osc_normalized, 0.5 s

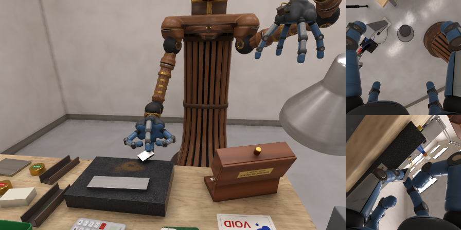R 921 -219 81, 97 16 -18, 18 1 98, 4, tips 0 -12 179, 34 0 132, 0 11 180, -34 0 132. L 702 289 396, 0 0 -100, 0 -100 0, 195, tips 0 110 179, 110 0 179, 0 -110 179, -110 0 179. Camera 1555 -28 484, -92 -14 -37, -14 99 -3

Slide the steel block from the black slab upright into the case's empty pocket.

[0.045, 0.304, 0.118, 0.335, 0.211, -0.191, 1.00, 0.000, 0.008, -0.001, 0.000, 0.000, 0.000, -0.002, -0.006, 0.001, 0.000, 0.000, 0.000, -0.002, 0.001, 0.000, 0.000, 0.000, 0.000, -1.00, 0.000, 0.000, 0.000, 0.000, 0.000, 0.000, 0.000, 0.000, 0.000, 0.000, 0.000, 0.000]
